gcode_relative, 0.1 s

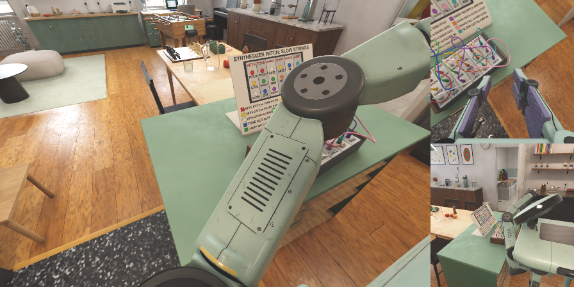R 316 -624 290, 44 -29 -85, -56 -83 -1, 39. Base. Head -26 43. Camera 231 -36 468, 66 -32 -68, -44 -90 0

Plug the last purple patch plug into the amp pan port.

M2
